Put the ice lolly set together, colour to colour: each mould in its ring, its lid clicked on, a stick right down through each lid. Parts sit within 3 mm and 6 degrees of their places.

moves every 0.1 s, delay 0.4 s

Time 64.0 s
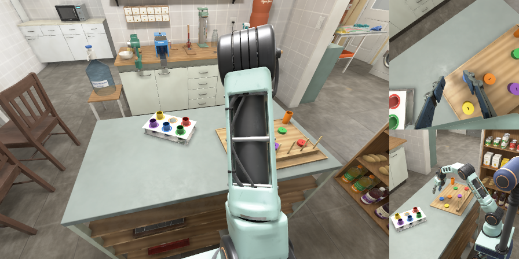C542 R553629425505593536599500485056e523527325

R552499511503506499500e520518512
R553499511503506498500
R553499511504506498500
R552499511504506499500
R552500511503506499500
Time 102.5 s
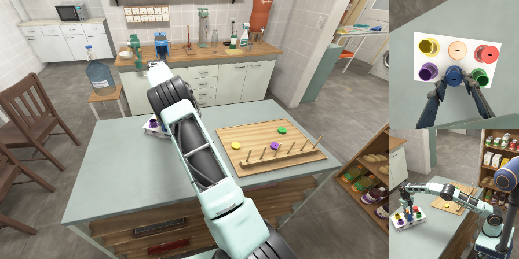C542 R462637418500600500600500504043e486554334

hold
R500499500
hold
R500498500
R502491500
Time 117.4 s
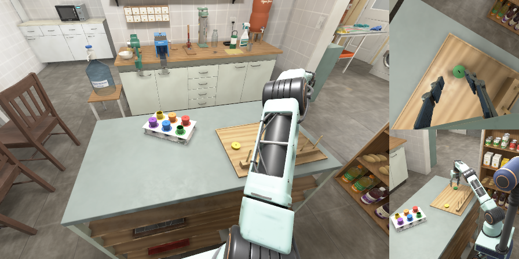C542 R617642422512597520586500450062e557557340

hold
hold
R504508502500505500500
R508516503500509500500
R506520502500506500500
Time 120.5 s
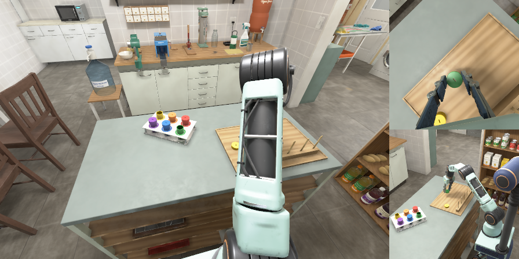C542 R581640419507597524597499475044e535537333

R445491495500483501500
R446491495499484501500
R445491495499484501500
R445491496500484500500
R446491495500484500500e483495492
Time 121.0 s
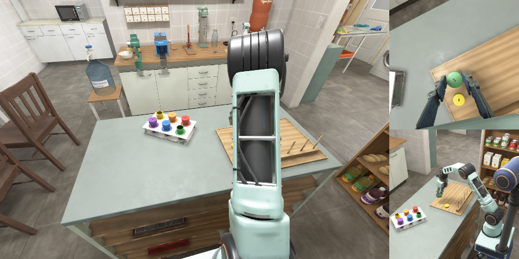C542 R551635417499597524600499506044e526527325

R445492495500484501500
R446492496500485501500
R445492496500485500500
R445493495499486500500
R446494495499487500500
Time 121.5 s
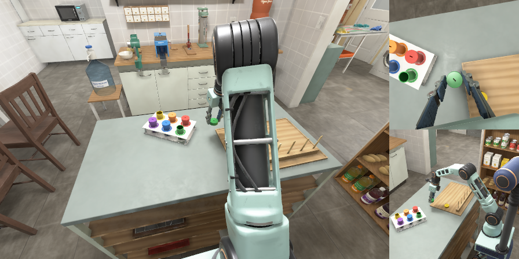C542 R524630414492597523594499533044e517523320

R453496496500490501500
R463498497500492501500
R479503498500495501500
R493508500
R500508500
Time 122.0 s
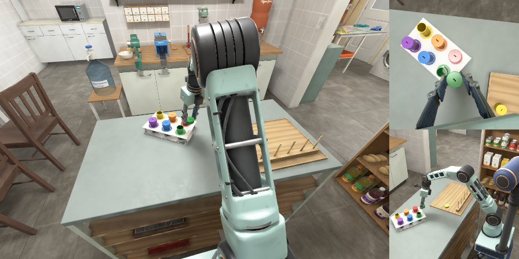C542 R491626411486597519580500560044e510523318

R501504500
R500502500
hold
hold
hold
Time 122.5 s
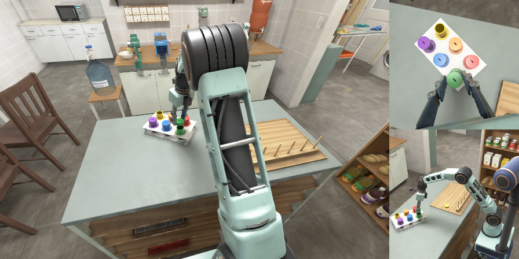C542 R480628410484597518575501566044e507525319

hold
R501506500
R502512500
R501514501
R500511500
R500508500
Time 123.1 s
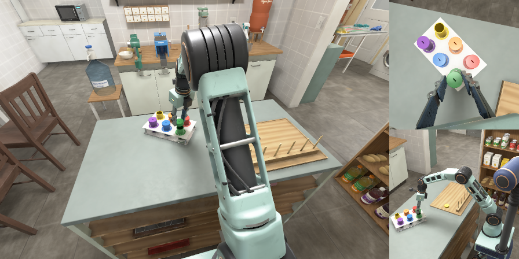C542 R480628411484597518575501566044e507525319

R500506500
R500506500
R500507500
R500506500
R500506500
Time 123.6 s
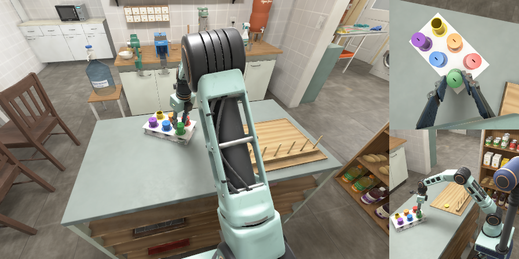C542 R481634411484597518575501566044e506527321

hold
hold
R500503499
R500501499500500500518
R500500499
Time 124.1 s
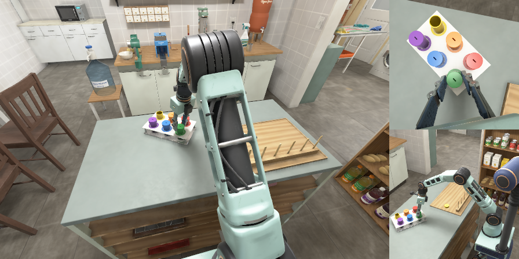C542 R481637411484597518575500566044e506527322

hold
hold
R500498500
R500492500500501500500
R502485500500504500500
R511487497501507501500
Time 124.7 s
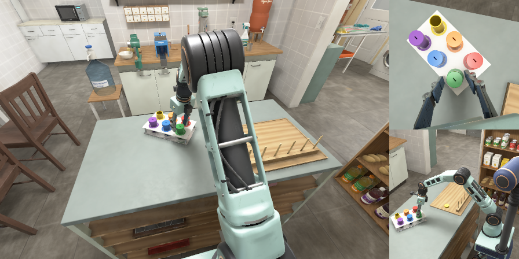C542 R481637411484597518575500566061e506527321

R521493494501510501500
R531498493502514501500
R534501492502517501500
R535503490502518501500
R533504491503517501500
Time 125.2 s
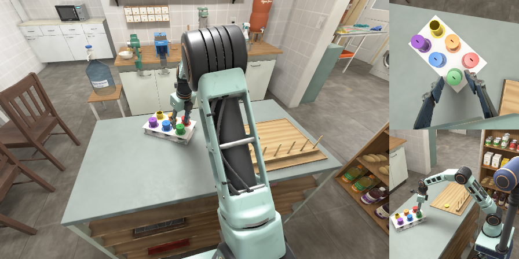C542 R483632410484597520579500562062e507525319

R532504492503517501500
R532505492502518501500
R531505492502517500500
R530505492503517500500e496496492
R530504492503517500500
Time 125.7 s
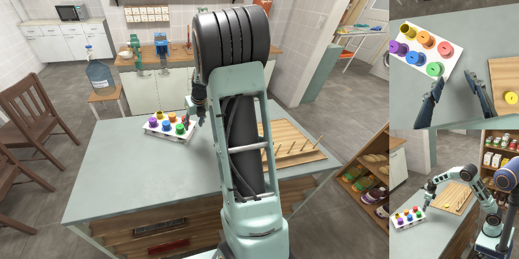C542 R500633406489595528594500535062e511518312

R531505492503518499500
R532506492502518499500
R532506492502517499500
R532507492503517499500
R533508491503518499500
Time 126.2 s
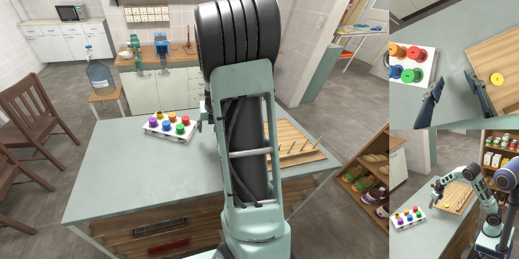C542 R516635402497594535600501506062e512516307

R534508491503517499500
R535509491502517498500
R533510491502515498500
R525509494502512499500
R515509496
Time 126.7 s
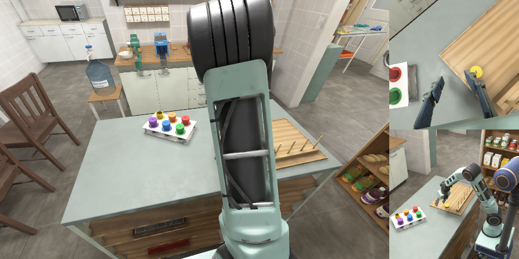C542 R535639397512592539595501469062e510516307

R505507499500502499500
R500504499
R499502500
R500501500
hold
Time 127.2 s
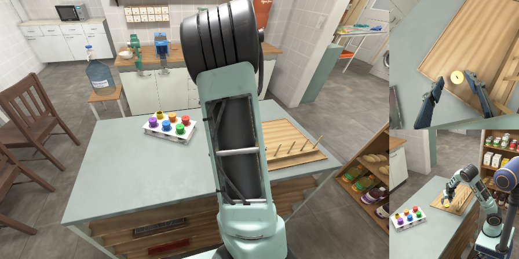C542 R550644393522590538585501448062e508518310

hold
hold
R503510501
R505519502
R504520502
R501514500
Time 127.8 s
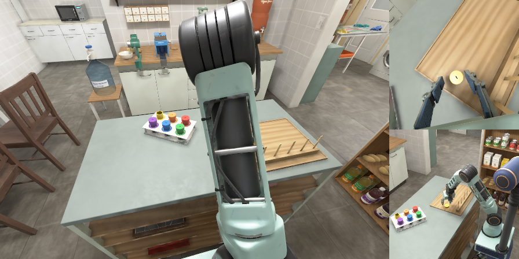C542 R550645393523590537585500448062e508519311

R499507499
hold
hold
R500500500500500500466
hold
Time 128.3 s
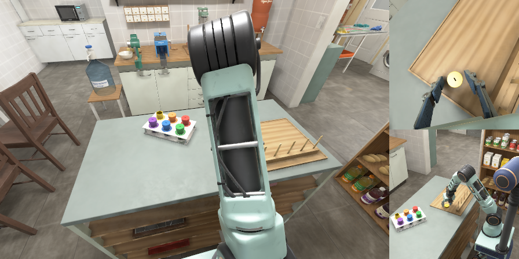C542 R552652393523590537585500448062e510522316

hold
hold
hold
hold
hold
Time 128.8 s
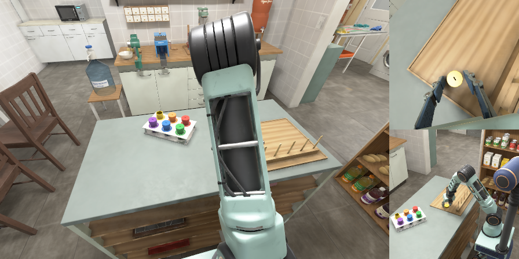C542 R552653393523590537585500448056e510522317

hold
R498492501500498500500
R493484504500496500500
R481480509500492500500
R469480515500488500500
R461481519500486500500
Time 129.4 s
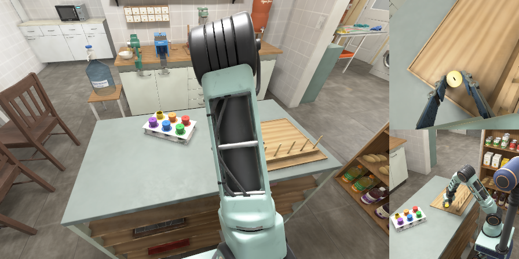C542 R551653393523590537585500448043e510522317

R457481521500484500500
R455483521500482500500
R456484521500482501500
R457484521500482501500
R458485520500481501500
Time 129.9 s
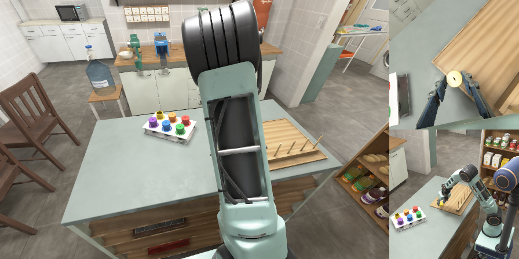C542 R537642400515590541594500466043e508518311

R458486520500481500500
R459487520500482500500
R459487519500482501500
R460488519501482501500
R459489520501482501500e498509512
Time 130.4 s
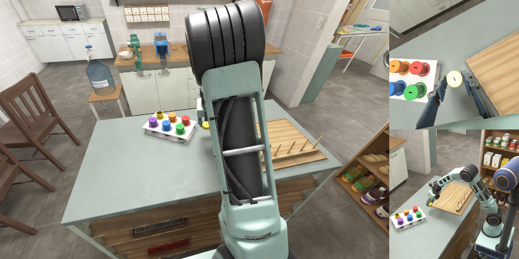C542 R513633412500590543600500500043e509518310

R457489520500482501500
R456490520500482500500
R456490521501482500500
R455491521500482501500
R454492522500482501500
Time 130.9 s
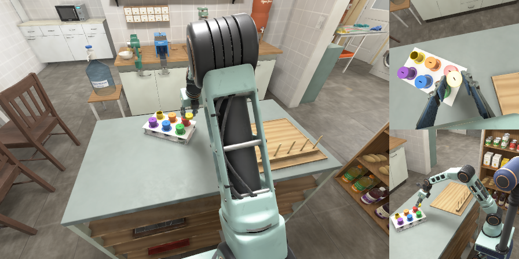C542 R490627422485590541594500534043e509522315

R455495522501483501500
R454498522501484501500
R461506519501487501500
R471513514501490501500
R485513507501494501500
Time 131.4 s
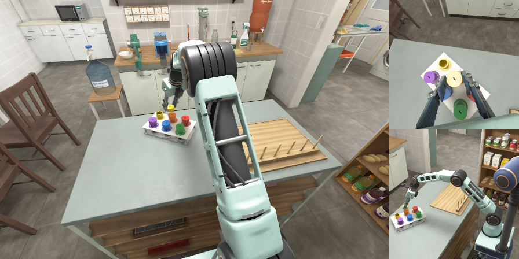C542 R468622433474590534579500561043e505533327

R495510502
R500506500
R501504500
R500502501
hold
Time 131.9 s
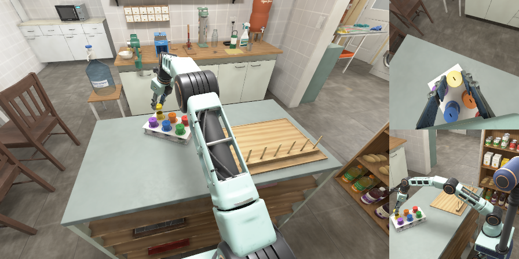C542 R450626441467590527564500577043e500551338

R500501500
hold
hold
hold
R501506500
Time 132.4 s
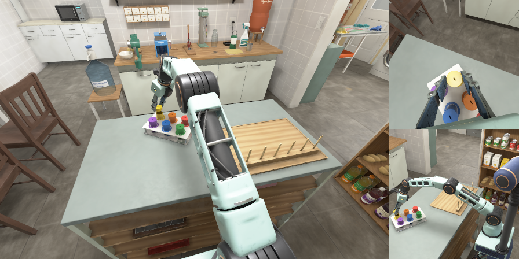C542 R450628441466590528564500577043e500551339

R502511501
R502513501
R500510500
R500508499
R500506499
R500506500
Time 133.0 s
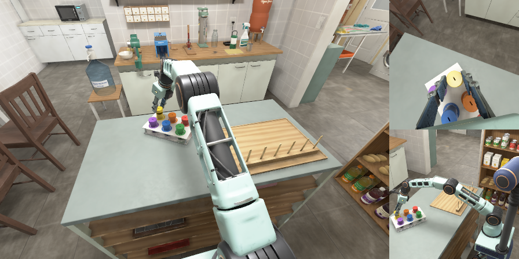C542 R450631441466590528564500577043e501552339

R500506500
R500507500
R500506500
R500505500
R500505500
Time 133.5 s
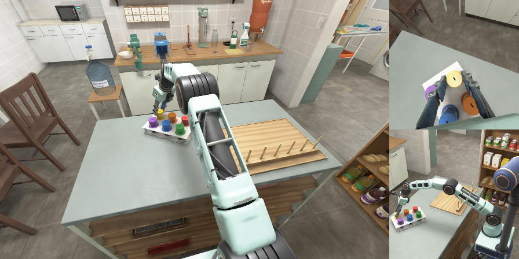C542 R450635441466590528564500577043e501553340

hold
hold
R500503500
R500501500499500500519
R500500500
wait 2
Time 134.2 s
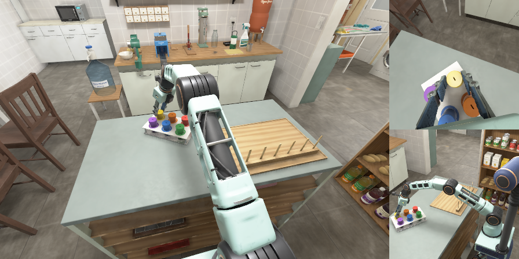C542 R450636442466590528564500577043e500553340

R500498500
R501490499
R505482498501501500500
R519482493501502500500
R534485488500503500500
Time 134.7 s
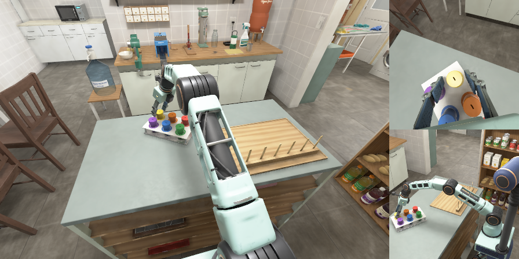C542 R450636441466590528564501577062e501554340

R545489484500504501500
R548492482500504501466
R550493482500505501500
R551494482500505500500
R551495481500505500500
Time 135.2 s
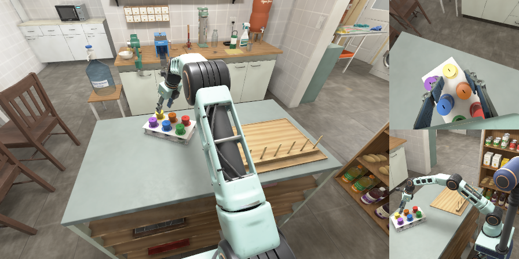C542 R459629438467590530566500575062e505544336

R552495481500505501500e521480481
R551496482500505501500
R551496483500505500500
R551496482500506500500
R551497481500506501500
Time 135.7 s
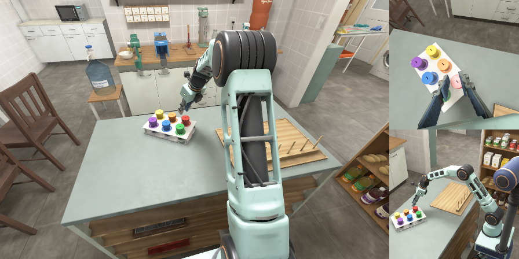C542 R489625427468588535574500568028e520527325

R550497482500505501500
R551497483500506500500
R551497483501506500500
R552497482501506501500
R550498482500506501500
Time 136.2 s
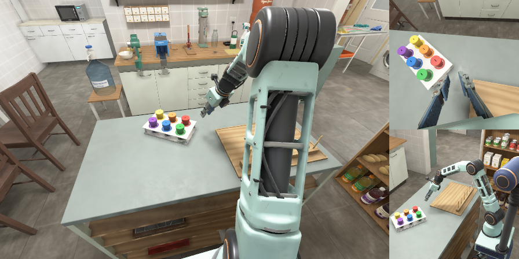C542 R517623417471587539581500559028e531519314

R551498482500506500500
R550498482501506500500
R552498481501506500500
R551498482501505501500
R552498482501506501500
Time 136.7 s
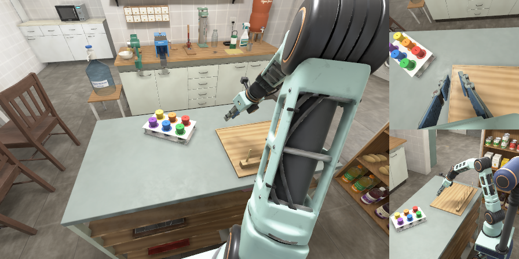C542 R545621408474586544587500550028e541515306

R552499482500506500500
R552498482500506500500
R551499482501505500500
R552499482501505500500
R552499482501505500500
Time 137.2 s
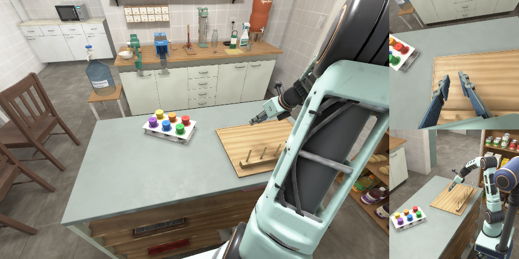C542 R574620397479585549592500540028e549514300

R551499483501505500500
R551500482501505500500
R551501483501505500500
R544502485501504500500
R536503487501504500500
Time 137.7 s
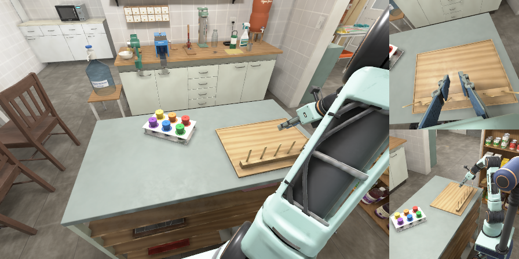C542 R603619387483584552595500531028e559516298

R520504493
R507505498
R499504501
R499503500
hold
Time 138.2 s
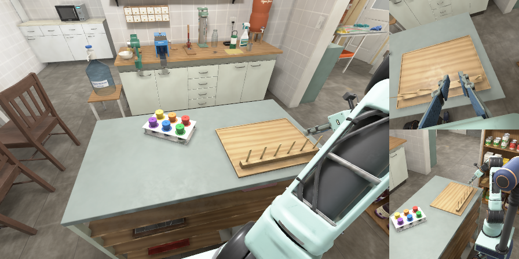C542 R626620379487583554597500523028e570522297

hold
hold
R500507500
R501515500
R501519501
R501518500
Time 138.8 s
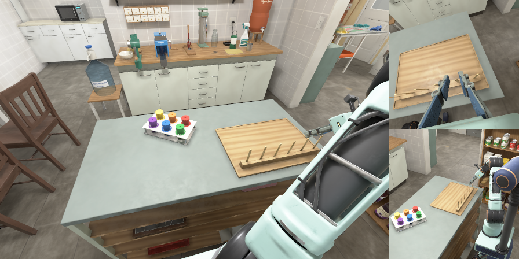C542 R627622379487583555597500523028e571522297

R500514500
R500511500
R500505500
hold
hold
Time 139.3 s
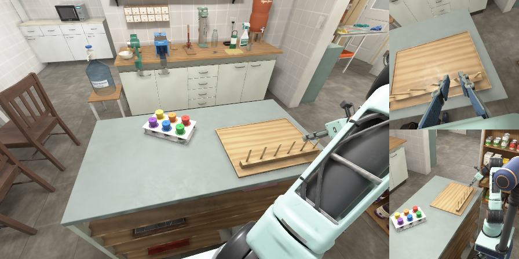C542 R627628379487583555597500523028e574525298

R500500500500500500472
hold
hold
hold
hold
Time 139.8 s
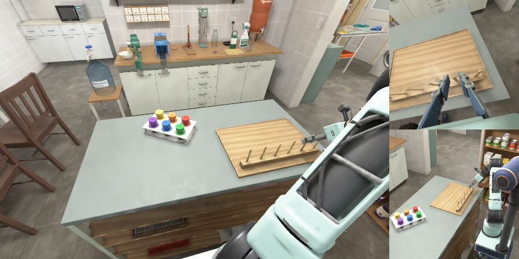C542 R627632379487583555597500523028e575526299

hold
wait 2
R500488500
R499476501
R492474502
R484482505499501500500
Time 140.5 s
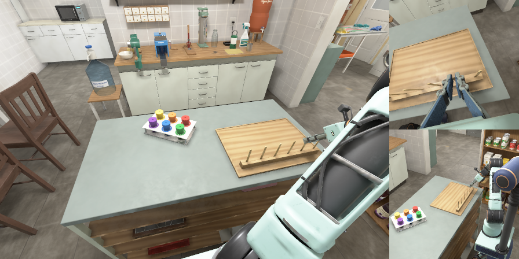C542 R627632379487583555597500523009e575526299

R470486511500503500500
R457489515500503500500
R451491516500504500500
R450492517499504501500
R450493517499504501500
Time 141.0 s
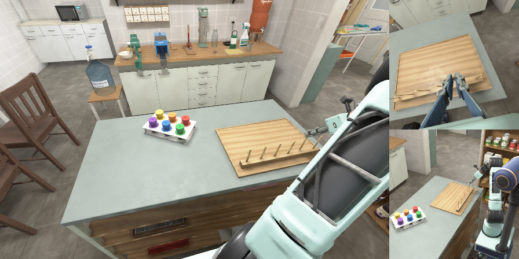C542 R624622380488583554597500522009e569521297

R449494518500504500500
R449494517500504500500
R450494517500505500500
R450494517500505500500
R451494517500505500500
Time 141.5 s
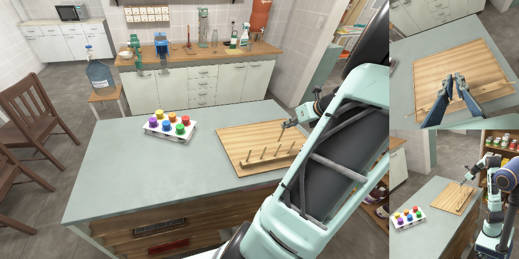C542 R601617388491583555599500516009e554513295

R450495517500505500500
R449495518500505500500
R449495518501505500500
R450494517501505500500
R450494517500506500500
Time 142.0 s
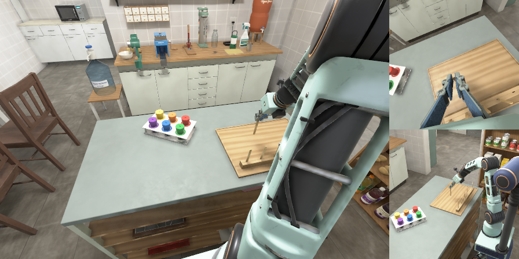C542 R570614399497583556600500505009e540509293

R449495518500506500500
R449496518500506500500
R450496517501506500500
R449495518501506500500e464509510
R450495518500505500500e463511510
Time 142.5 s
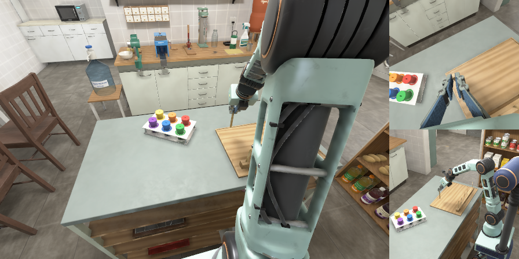C542 R545611407502583556600500497009e526508294

R449496518500505500500e465513511
R449496518501506500500
R449496518501505500500
R449496517501505500500
R450496517501505500500
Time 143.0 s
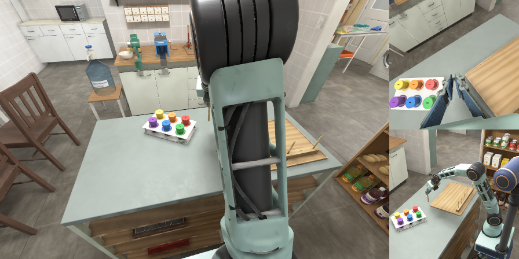C542 R515609418509583555599500485009e509512300

R450496518501505500500
R449497518501504501500
R450498518501504501500
R449497518501504500500
R450497518500504500500
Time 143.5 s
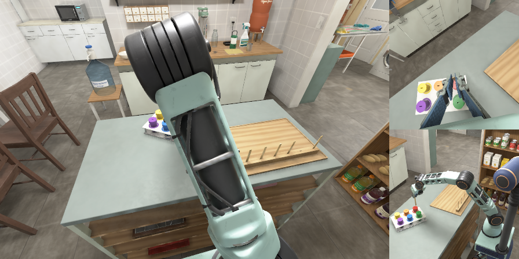C542 R486606427514583554597499475009e490522306

R455498517501503500500
R464501514501502501500
R479505507501501501500
R494508503
R500506501
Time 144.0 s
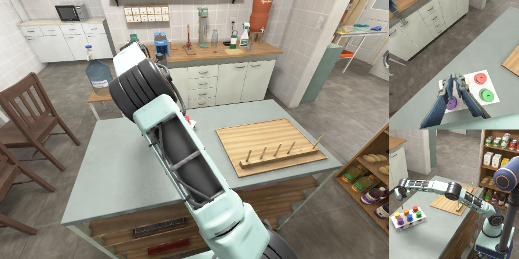C542 R458605437519583552594499467009e477541318

R500503500
hold
hold
hold
R500501500
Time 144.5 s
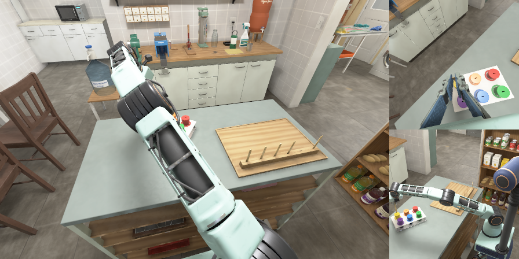C542 R449608440520583553593500465009e473553324

hold
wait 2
R501505500
R501509500
R500510500
R500508500
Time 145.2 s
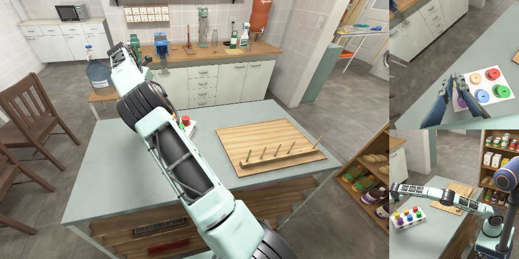C542 R448608440520583553594500465009e473553324

R500505500
hold
hold
R500506500
R500514500
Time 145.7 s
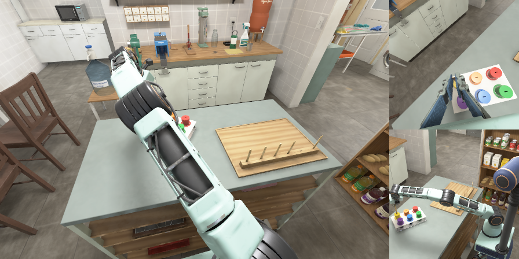C542 R449612440520583553594500465009e473553324

R500524500
R500529500
R499530500
R499527500
R500519500
